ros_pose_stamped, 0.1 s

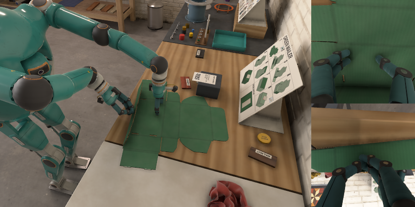R 543 -42 54, 67 0 -74, 0 100 0, 0, tips 0 0 142, 12 -1 144, -12 -1 144. L 653 50 19, 1 1 -100, 7 -100 -1, 60, tips 0 39 145, 12 -39 146, -12 -38 146. Base. Camera 775 -666 742, -13 71 -70, 98 20 1
right_pose: {position: {x: 0.5427, y: -0.0424, z: 0.0535}, orientation: {x: -0.001, y: 0.933, z: 0.000, w: 0.360}}
right_gripper: {position: 0.0000}
right_thumb: {thumb_x: 0.0000, thumb_y: 0.0000, thumb_z: 0.1417}
right_index: {index_x: 0.0115, index_y: -0.0012, index_z: 0.1436}
right_middle: {middle_x: -0.0115, middle_y: -0.0009, middle_z: 0.1436}
left_pose: {position: {x: 0.6530, y: 0.0503, z: 0.0191}, orientation: {x: -0.999, y: -0.037, z: -0.004, w: 0.004}}
left_gripper: {position: 0.0601}
left_thumb: {thumb_x: 0.0000, thumb_y: 0.0385, thumb_z: 0.1452}
left_index: {index_x: 0.0115, index_y: -0.0389, index_z: 0.1465}
left_middle: {middle_x: -0.0115, middle_y: -0.0384, middle_z: 0.1463}
base: {forward: 0.0000, left: 0.0000, turn_left: 0.000}

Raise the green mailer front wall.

right_pose: {position: {x: 0.5214, y: -0.0441, z: 0.0505}, orientation: {x: -0.001, y: 0.933, z: -0.001, w: 0.359}}
right_gripper: {position: 0.0004}
right_thumb: {thumb_x: 0.0000, thumb_y: 0.0192, thumb_z: 0.1286}
right_index: {index_x: 0.0115, index_y: -0.0158, index_z: 0.1355}
right_middle: {middle_x: -0.0115, middle_y: -0.0167, middle_z: 0.1341}
left_pose: {position: {x: 0.6528, y: 0.0514, z: 0.0073}, orientation: {x: -0.999, y: -0.039, z: -0.002, w: 0.000}}
left_gripper: {position: 0.0606}
left_thumb: {thumb_x: 0.0000, thumb_y: 0.0381, thumb_z: 0.1459}
left_index: {index_x: 0.0115, index_y: -0.0378, index_z: 0.1469}
left_middle: {middle_x: -0.0115, middle_y: -0.0410, middle_z: 0.1481}
base: {forward: 0.0000, left: -0.0001, turn_left: 0.000}
